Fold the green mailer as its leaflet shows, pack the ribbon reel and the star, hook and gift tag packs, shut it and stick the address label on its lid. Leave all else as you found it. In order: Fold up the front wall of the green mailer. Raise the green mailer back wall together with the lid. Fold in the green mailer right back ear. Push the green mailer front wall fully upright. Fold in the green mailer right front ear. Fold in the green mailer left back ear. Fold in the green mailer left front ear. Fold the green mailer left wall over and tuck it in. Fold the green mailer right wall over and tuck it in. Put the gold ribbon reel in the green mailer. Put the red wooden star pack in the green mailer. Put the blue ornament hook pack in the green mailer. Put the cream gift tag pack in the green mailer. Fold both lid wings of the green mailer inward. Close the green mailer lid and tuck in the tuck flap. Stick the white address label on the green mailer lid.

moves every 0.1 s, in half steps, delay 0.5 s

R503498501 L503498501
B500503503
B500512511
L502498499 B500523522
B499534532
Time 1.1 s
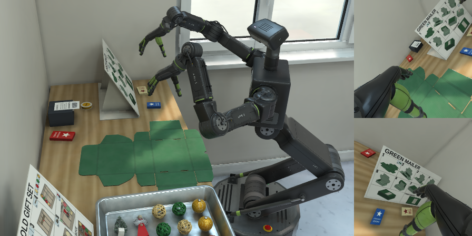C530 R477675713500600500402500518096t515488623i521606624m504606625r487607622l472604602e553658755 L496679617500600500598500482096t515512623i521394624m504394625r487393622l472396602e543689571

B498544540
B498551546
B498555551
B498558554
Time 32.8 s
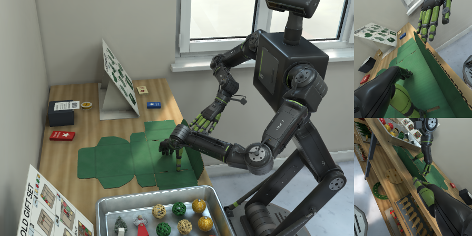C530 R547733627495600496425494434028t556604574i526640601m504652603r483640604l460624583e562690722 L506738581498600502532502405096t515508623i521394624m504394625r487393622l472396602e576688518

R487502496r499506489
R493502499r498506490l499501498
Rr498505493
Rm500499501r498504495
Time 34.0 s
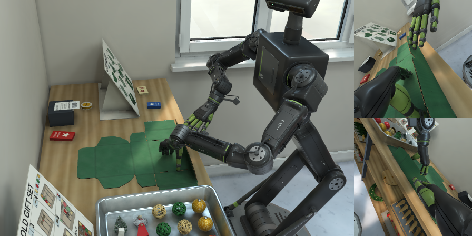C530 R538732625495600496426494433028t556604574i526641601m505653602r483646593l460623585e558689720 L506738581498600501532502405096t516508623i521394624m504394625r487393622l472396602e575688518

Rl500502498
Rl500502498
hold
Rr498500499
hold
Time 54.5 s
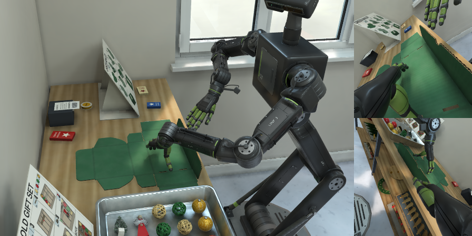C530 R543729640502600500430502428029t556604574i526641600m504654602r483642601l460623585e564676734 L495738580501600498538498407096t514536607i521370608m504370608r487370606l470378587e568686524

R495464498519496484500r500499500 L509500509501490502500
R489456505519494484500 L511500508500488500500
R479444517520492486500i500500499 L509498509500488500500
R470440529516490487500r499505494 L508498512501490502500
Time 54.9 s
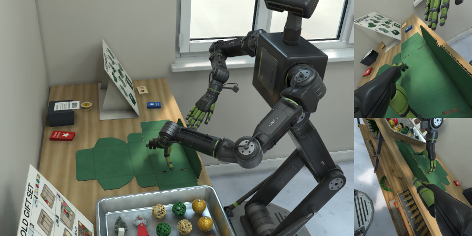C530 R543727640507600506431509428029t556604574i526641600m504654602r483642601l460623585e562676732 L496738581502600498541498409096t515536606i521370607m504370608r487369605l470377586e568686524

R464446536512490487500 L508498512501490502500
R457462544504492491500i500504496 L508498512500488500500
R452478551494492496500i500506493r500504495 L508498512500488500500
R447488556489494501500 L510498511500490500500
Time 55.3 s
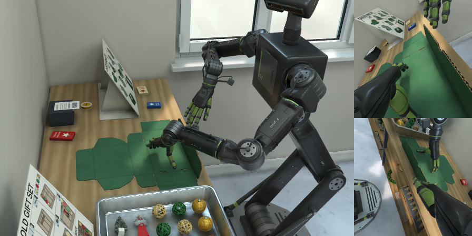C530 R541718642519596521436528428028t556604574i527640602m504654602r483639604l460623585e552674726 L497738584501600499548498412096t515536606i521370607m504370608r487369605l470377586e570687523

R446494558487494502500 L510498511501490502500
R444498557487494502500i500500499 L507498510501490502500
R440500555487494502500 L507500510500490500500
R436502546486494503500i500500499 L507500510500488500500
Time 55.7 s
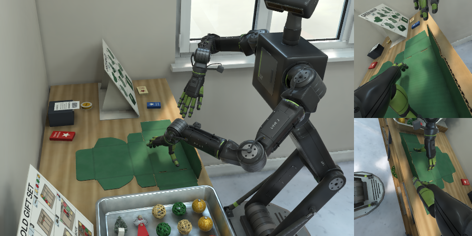C530 R532708650524593528444536425028t556604574i526639602m504654602r482641602l460623585e549666728 L499738586501600499556499417096t515536606i521370607m504370608r487369605l470377586e571689523

R433506536484496504500i501504495 L509500509501488502500
R432512525481498503500 L509498509501490502500
R430518513479498502500 L508498507500490500500
R430524504479498502500e479520481 L508498507502490499500
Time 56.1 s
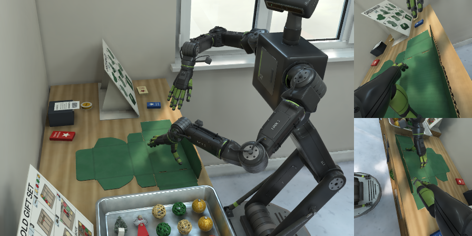C530 R520707663522596520448529420028t556604574i526640602m504654602r483642602l460623585e559659737 L500738589500600499562499421096t515536606i521370607m504370608r487369605l470377585e573690523

R428528500477500503500 L507498510503488501500
R437524496481500503500i500503496 L507498510501490502500
R454522494486500503500 L508500507500494500500
R472512494492500502500 L506500504500496500500
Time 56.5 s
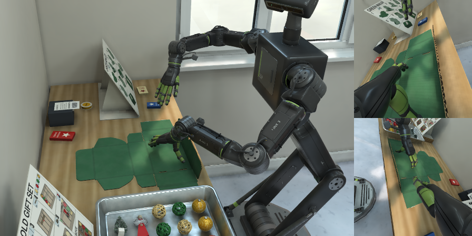C530 R505710670520598507450517415028t556604574i526640601m504654602r483642602l460623585e561659738 L501738591500600500568500427096t515536606i521370607m504370608r487369605l470377585e574692523

hold
hold
hold
L502498499
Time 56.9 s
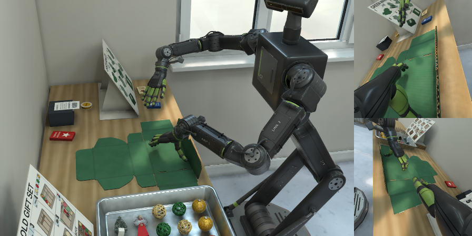C530 R490716669520598492450503413028t556604574i526640601m504654602r483642602l460623585e556665733 L503738593500600500574500432096t515536606i521370607m504370608r487369605l470376585e575693524

hold
hold
R504496496
hold
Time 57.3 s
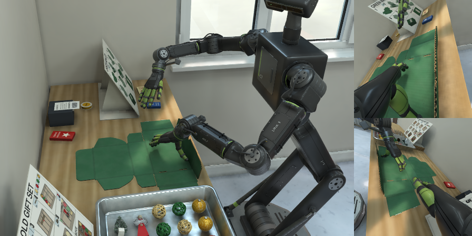C530 R487717669519598489450500413028t556604574i526640601m504654602r483642602l460623585e554667731 L503739593500600500575500433096t515536606i521370607m504370608r487369605l470376585e576694524

R504496498
hold
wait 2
L502506499
L502514499
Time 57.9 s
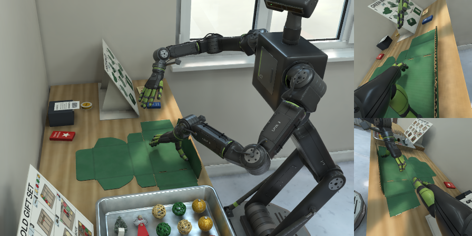C530 R488717668519598490450501413029t556604574i526640601m504654602r483642602l460623585e554667731 L503739594500600500575500433096t515536606i521370607m504370608r487369605l470376585e575694525

L504516498
L502514499
L502512499
L504510498
hold
Lt500500501
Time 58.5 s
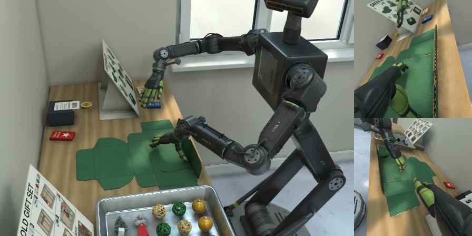C530 R488717668519598490450501413029t556604574i526640601m504654602r483642602l460623585e554667731 L503740593500600500575500433096t515536606i521370607m504370608r487369605l470376584e576694525

Lm500501501
L504508498
hold
Lt501500501m500501502
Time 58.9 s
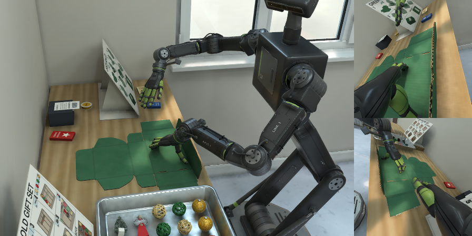C530 R488717668519598490450501413029t556604574i526640601m504654602r483642601l460623585e554667731 L503743594499600501575501433096t515536605i521370607m504369607r487369605l470376584e577695525

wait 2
L506508499t499499501
L510508502
L519508506
L526506512t501499500
L534506514499502498500m501503502
L540506518t504500500m501503502
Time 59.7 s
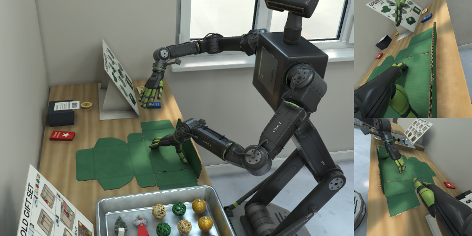C530 R488717668519598490450501413029t556604574i526641601m504654602r483642601l460623585e554667731 L503742594499600501575501433096t515537606i521370607m504369608r487369605l470376584e576695525

L543506519t505500500m502504502
L544508520
L546508520
L546508520498502496500t504499501m501504503
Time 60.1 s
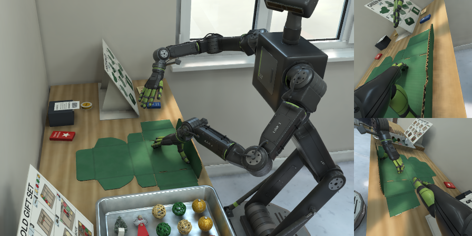C530 R488717668519598490450501413029t556604574i526641601m504654602r483642601l460623585e554667731 L505742595499600501575501433096t512536607i521370607m503368608r487369605l470376584e577696525

L544508520
L544508520m501505503
L542508517
L539508516499502498500t502500500
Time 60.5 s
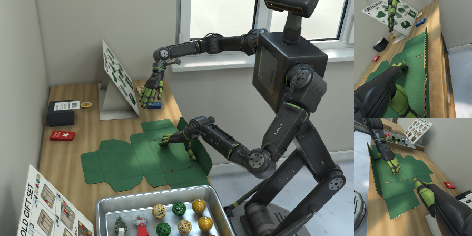C530 R488717668519598490450501413029t556604574i526641601m504654602r483642601l460623585e554667731 L513743600499600501574501433096t515537606i521370607m504369608r487369605l470376584e580698525

L531508513
L524508508
L518508504m502504503
Lt501500501
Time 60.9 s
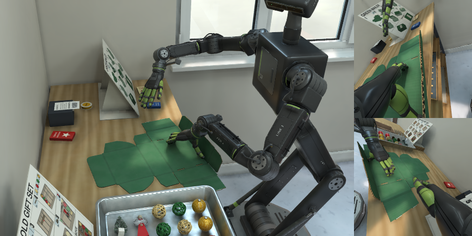C530 R488717668519598490450501413029t556604574i526641601m504654602r483642601l460623585e554667731 L521742604499600501574501432096t516536606i521370607m504368608r487369605l470376584e583701526

hold
hold
R502498495504500500500
R502498490512500501500
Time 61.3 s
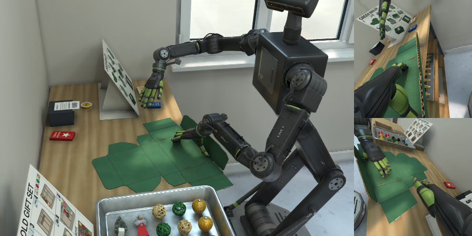C530 R488717668519598490450501413029t556604574i526641601m504654602r483642601l460623585e554667731 L526742607499600501573502432096t516536606i521370607m504370608r487369605l470376584e586702526

R499500485518500500500
R498504483524498499500 Lm502505503
R496508484527498500500 L509506500
R498514483527500500500
R497520486527500500500 L508508498
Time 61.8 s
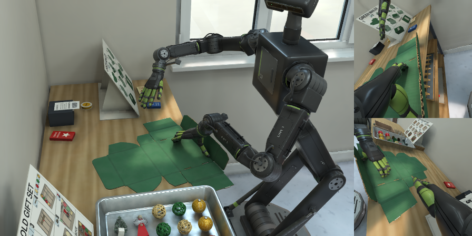C530 R488717668519598491450502413029t556604574i526641600m504654602r483642601l460623585e554667731 L526742607499600501573501432096t515536606i521370607m504369608r487369605l470376584e586703526

R497524490527498500500
R497534495522498500500 Lt501499500
R496544497520496499500
R496540500515496499500
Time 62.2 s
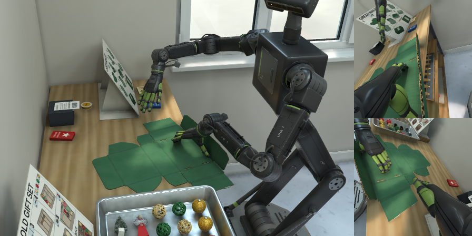C530 R487718666520598505451514414029t556604574i526641600m504654602r483642601l460623585e549666727 L526742607499600501573501432096t515536606i521370607m504369608r487369605l470376584e586703526

R496526500510498502500 Lt501500500m502505502
R500514500505500502500
hold
hold
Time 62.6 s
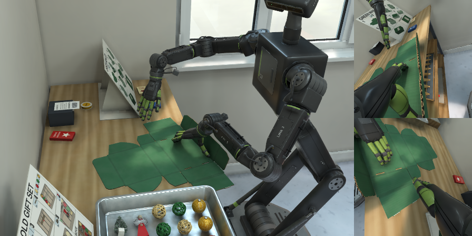C530 R486724664520595525451532419029t556604574i526641600m504654602r483642601l460623585e543668721 L526742607499600501573501432096t515536606i521370607m504369608r487369605l470376584e586703526

L506506499
hold
R501502497i500500499 Lt501500500
R501508497
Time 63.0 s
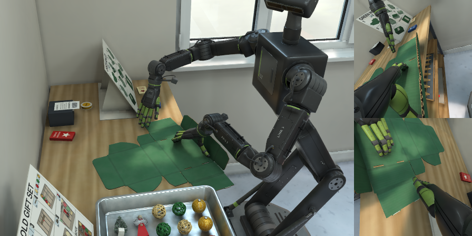C530 R484731665520592534453539421029t556604574i526641600m504654602r483642601l460623585e541670717 L526742607499600501573502432096t515536606i521370607m504370608r487369605l470376584e586703526

R502510499i500500499 L508508498m501504503
R502508499i501504495
R504508498
R504508498 Lt501500500
R502506499i500504495r500499500 L506508499
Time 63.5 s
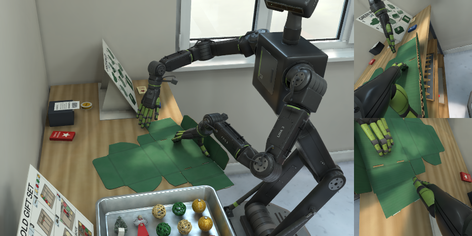C530 R484732665520592534453539421028t556604574i526640602m504654602r483642601l460623585e541670717 L526742607499600501573501432096t515537606i521370607m504370608r487369605l470376584e586703526

R502496499
hold
Rr499505494
hold
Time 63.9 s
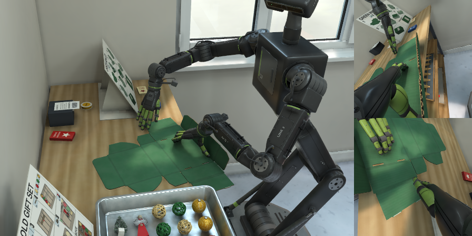C530 R485734665520592533453539421028t556604574i527640601m504654602r483642601l460623585e542671716 L526742607499600501573502432096t515537605i521370607m504370608r487369605l470376584e586703526

hold
Lt501501500
R505498502
R517498507 Lt501501499m501504503
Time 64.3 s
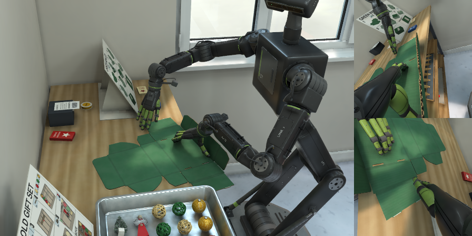C530 R485734665519592533452538421029t556604574i526641601m504654602r483639605l460623585e542671717 L526742607498600501573502432096t515537605i521370607m504370608r487369605l470376584e586703526

R528498515 Lt500500499
R528498520 Lt499500499
R527498522 Lt500500499
R530498525m501498501
R533500526
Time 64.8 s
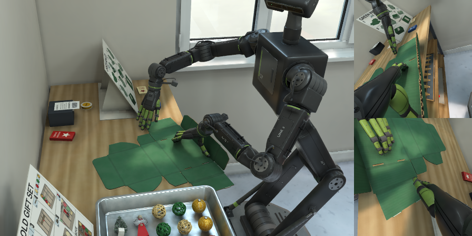C530 R485734665520592533453539421029t556604574i526641600m504654601r482642602l460623585e542671717 L526742607498600501573502432096t515537605i521370607m504370608r487369605l470376584e586703526

R532500524m501497503 Lt502501499
R531500522m501497503 Lm501503503
R534500523
R534500523
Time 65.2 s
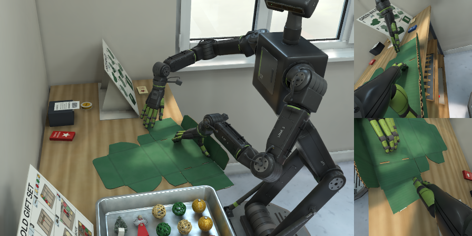C530 R490734669519592533452538421030t556604574i526641600m504656599r482642602l460623585e546670722 L526742607498600501573502432096t514537605i521370607m504370608r487369605l470376584e586703526

R532500520m501497503
R528498515m501497504
R521498510
R514500506m501495506r500503496 Lm500503502
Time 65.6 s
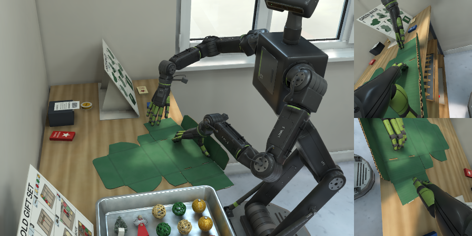C530 R497734674519592533452538421029t556604574i526641600m504655600r482642602l460623585e552668728 L526742607498600501573502432096t514537605i521370607m504370608r487369605l470376584e586703526

Rm501496505
hold
Lt502501499
Lm500503502
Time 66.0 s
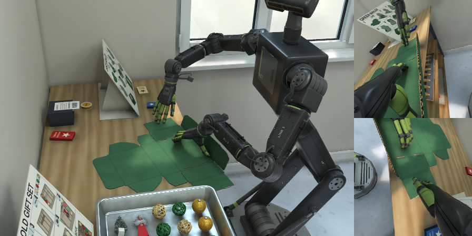C530 R503734678519592533452538421029t556604574i526641600m504654600r482642602l460623585e557666733 L526742607498600501573502432096t515537605i521370607m504370609r487369605l470376584e586703526

hold
Rm502496505
L505506497m500503501
Lm500502501
L505504497
Rm501496505
hold
Ri500499500m501497504
Rm501494506
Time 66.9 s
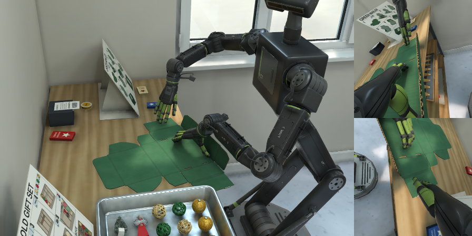C530 R505734679519593533452538421029t556604574i526641600m505654602r483642602l460623585e558665735 L526742607498600501573502431096t515537605i521370607m504370608r487369605l470376584e586703526

Rm501493507
Ri501505494
R504500498m501496503 Lm501503503
R507494496504504496500m501497503
R512488492506510495500
R512480485508516494500 Lt502502498
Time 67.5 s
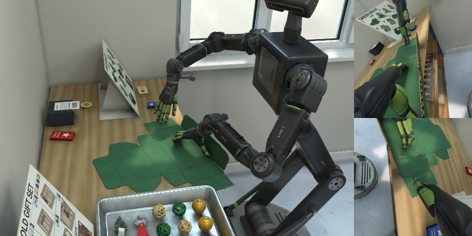C530 R505734679519593532452537421028t556604574i526639602m505654602r483642602l460623585e558665735 L527742607499600501573502431096t515537605i521370607m504369608r487369605l470376584e586703526

R516476478508520494500m500499501 Lm500503502
R520476477506522495500m499502498 L506504499
R520480477506520495500m499503497
R520482474506520495500m499503497
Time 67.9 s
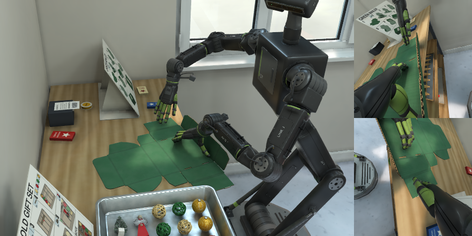C530 R505734679519593532452538421028t556604574i526640601m504652603r483642602l460623585e558665735 L526742607499600501573502431096t515537605i521370607m504369608r487369605l470376584e586703526

R523486470506520495500 Lm500503501
R525488470505520493500
R527488469504520491500 Lt501502498
R525490465504518491500 L504502498
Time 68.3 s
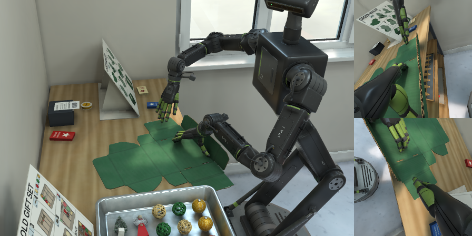C530 R508730676528590534444544430027t556604574i527641601m505650605r483642602l460623585e556665733 L526742607498600501573502431096t515537605i521370607m504369609r487369605l470376584e586703526

R524492463505516493500
R526492462505516493500
R527492464505514493500e479506477 L504504498
R527494464505512493500
